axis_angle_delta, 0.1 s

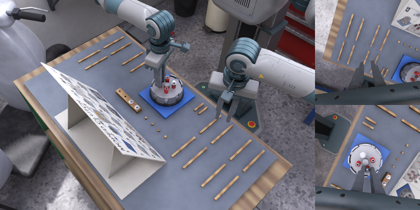R 507 9 103, 0 0 -100, 94 34 0, 18. L 488 288 161, 0 0 -100, 50 -87 0, 24. Camera 976 531 909, -39 -45 -81, -75 66 -1

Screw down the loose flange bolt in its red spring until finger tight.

right position: 0.1 0.1 0.0; rotation: 0.03 -0.06 -1.00 3.8; gripper: 0.0
left position: 0.0 0.0 0.0
